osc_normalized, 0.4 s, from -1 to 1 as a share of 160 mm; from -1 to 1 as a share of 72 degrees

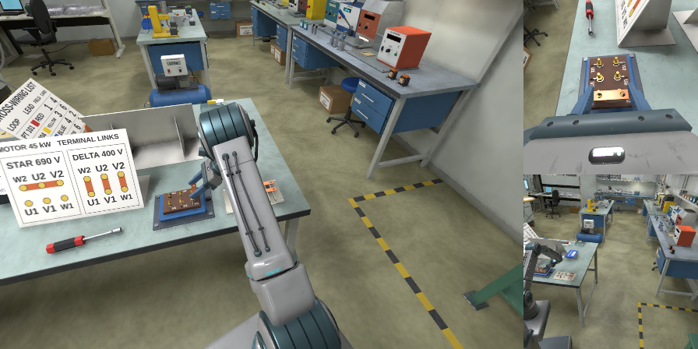R 652 13 82, 21 76 -61, 97 -26 1, 59. Base. Camera -5 107 722, 63 -38 -68, -51 -86 0

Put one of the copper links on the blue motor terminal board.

[-0.007, 0.064, -0.049, -0.004, -0.006, 0.007, 0.11, 0.000, 0.000, 0.000]
